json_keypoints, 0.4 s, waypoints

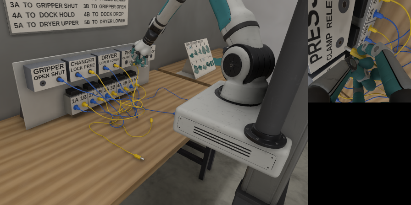R 705 -230 233, 49 9 -87, -70 63 -33, 29, tips 0 28 99, 9 -7 145, 16 22 108, -10 7 145, 15 4 119. Base. Camera -81 675 593, 51 -74 -45, -80 -60 9
{"arm": {"points": [645.8, -241.0, 337.3, 722.2, -245.6, 241.7, 687.7, -214.6, 225.2], "thumb": [0.0, 28.5, 99.0], "index": [9.4, -7.0, 145.0], "middle": [15.7, 22.1, 108.1], "ring": [-10.3, 6.9, 145.5], "little": [14.7, 4.3, 118.7]}, "base": [0.0, 0.0, 0.000]}

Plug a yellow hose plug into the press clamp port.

{"arm": {"points": [652.6, -240.2, 337.4, 728.4, -244.2, 241.7, 696.7, -215.3, 226.2], "thumb": [0.0, 27.9, 100.4], "index": [-7.1, 2.3, 132.9], "middle": [15.6, 22.2, 108.2], "ring": [4.8, -6.4, 133.2], "little": [16.0, 5.6, 117.0]}, "base": [-0.4, -0.4, 0.000]}
